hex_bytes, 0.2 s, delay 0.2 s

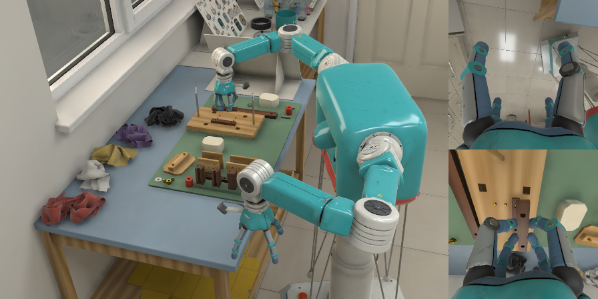R -57 1098 1886, -1 100 0, -88 0 -48, 23, tips 0 -19 122, 18 0 122, 0 18 121, -20 0 121. L 29 1004 1024, 0 100 0, -54 0 84, 126, tips 0 73 123, 73 0 123, 0 -73 123, -73 0 123. Base. Camera 1224, -3 57 82, 100 6 0

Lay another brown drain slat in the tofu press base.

6E8752884800800800EF1800800800800800800800800800800800800800800800800800800000800800800800800800800800800800800800800800800
